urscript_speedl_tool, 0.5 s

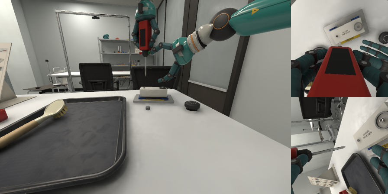R 53 7 467, -65 44 62, 32 90 -31, 109, tips 0 -64 145, 12 63 146, -12 62 147. L 0 -81 506, 0 100 0, 86 0 -51, 35, tips 0 27 145, 12 -26 146, -12 -26 146. Base. Head 22 17. Camera 924, 0 30 96, 100 0 0

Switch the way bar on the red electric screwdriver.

speedl(in_tool([-0.003, -0.003, 0.007, 0.00, 0.00, 0.00]), a=5) # right
rq_move(33) # right
set_thumb([0.000, 0.000, 0.000]) # right
set_index([0.000, 0.000, 0.000]) # right
set_middle([0.000, 0.000, 0.000]) # right
speedl(in_tool([0.000, 0.000, 0.000, 0.00, 0.00, 0.00]), a=5) # left
rq_move(213) # left
set_thumb([0.000, 0.000, 0.000]) # left
set_index([0.000, 0.002, -0.002]) # left
set_middle([0.000, 0.000, -0.002]) # left
set_base([0.000, 0.000, 0.000])
set_head([0.00, 0.00])
